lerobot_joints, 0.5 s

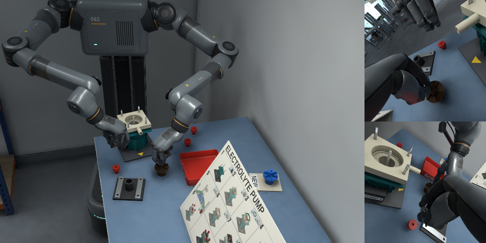R joints 74 38 -74 88 104 -53 -37, 565 51 118, -1 0 -100, -3 100 0, 10, tips 17 33 123, 25 58 125, 6 59 125, -14 43 57. L joints 36 63 -45 101 83 -51 -22, 589 216 69, 0 0 -100, -56 83 0, 0, tips 16 -43 121, 24 -52 124, 6 -52 122, -14 -43 57. Torso joints 684. Base. Camera 1760 263 1066, -82 1 -58, 0 100 2
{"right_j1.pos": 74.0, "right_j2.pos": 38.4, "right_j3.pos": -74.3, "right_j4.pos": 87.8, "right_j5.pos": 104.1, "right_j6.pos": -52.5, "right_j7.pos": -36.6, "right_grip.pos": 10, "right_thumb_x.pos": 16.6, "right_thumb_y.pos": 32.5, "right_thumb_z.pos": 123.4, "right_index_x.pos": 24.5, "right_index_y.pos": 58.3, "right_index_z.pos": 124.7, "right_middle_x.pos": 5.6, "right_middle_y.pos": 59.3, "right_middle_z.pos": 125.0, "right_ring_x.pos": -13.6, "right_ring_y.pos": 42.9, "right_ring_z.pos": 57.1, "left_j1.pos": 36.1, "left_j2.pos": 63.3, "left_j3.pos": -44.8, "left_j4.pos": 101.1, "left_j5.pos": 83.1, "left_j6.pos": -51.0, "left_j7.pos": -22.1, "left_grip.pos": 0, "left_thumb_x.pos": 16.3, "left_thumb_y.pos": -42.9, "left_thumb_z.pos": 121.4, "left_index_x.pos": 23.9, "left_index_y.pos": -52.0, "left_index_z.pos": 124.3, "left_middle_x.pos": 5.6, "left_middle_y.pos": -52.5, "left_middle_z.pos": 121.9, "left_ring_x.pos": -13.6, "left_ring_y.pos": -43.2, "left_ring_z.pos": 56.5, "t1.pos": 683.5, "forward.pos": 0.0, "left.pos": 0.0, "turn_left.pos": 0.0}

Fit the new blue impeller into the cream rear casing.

{"right_j1.pos": 74.0, "right_j2.pos": 38.3, "right_j3.pos": -74.2, "right_j4.pos": 87.7, "right_j5.pos": 104.1, "right_j6.pos": -52.6, "right_j7.pos": -36.7, "right_grip.pos": 0, "right_thumb_x.pos": 16.9, "right_thumb_y.pos": 39.0, "right_thumb_z.pos": 122.2, "right_index_x.pos": 24.5, "right_index_y.pos": 56.0, "right_index_z.pos": 124.1, "right_middle_x.pos": 5.6, "right_middle_y.pos": 54.2, "right_middle_z.pos": 123.0, "right_ring_x.pos": -13.6, "right_ring_y.pos": 42.9, "right_ring_z.pos": 57.2, "left_j1.pos": 35.0, "left_j2.pos": 69.9, "left_j3.pos": -40.1, "left_j4.pos": 99.9, "left_j5.pos": 80.0, "left_j6.pos": -50.3, "left_j7.pos": -7.6, "left_grip.pos": 39, "left_thumb_x.pos": 16.4, "left_thumb_y.pos": -19.7, "left_thumb_z.pos": 123.4, "left_index_x.pos": 26.1, "left_index_y.pos": -73.8, "left_index_z.pos": 124.5, "left_middle_x.pos": 5.6, "left_middle_y.pos": -73.7, "left_middle_z.pos": 124.3, "left_ring_x.pos": -13.3, "left_ring_y.pos": -39.6, "left_ring_z.pos": 66.5, "t1.pos": 683.6, "forward.pos": 0.0, "left.pos": 0.0, "turn_left.pos": 0.0}
